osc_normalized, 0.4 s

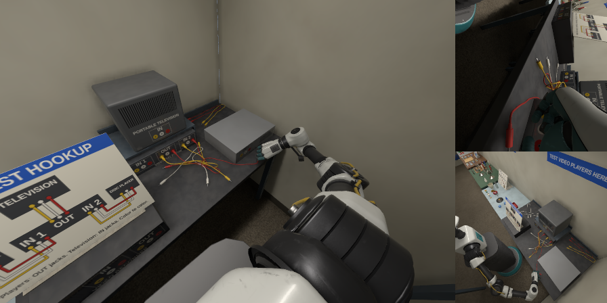R 391 -551 47, 61 -2 -79, 4 100 0, 11, tips 17 29 106, 17 66 108, 6 43 74, -10 40 66, -21 39 59. Base. Head -38 45. Camera 66 -57 670, 54 -43 -73, -62 -79 1

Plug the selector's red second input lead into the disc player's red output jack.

[-0.001, 0.000, 0.002, 0.000, 0.000, 0.000, -0.21, -0.007, -0.212, 0.113, -0.020, 0.219, 0.108, 0.000, 0.000, 0.000, 0.000, 0.000, 0.000, 0.000, 0.000, 0.000, 0.000, 0.000, 0.000, 0.000, 0.000]
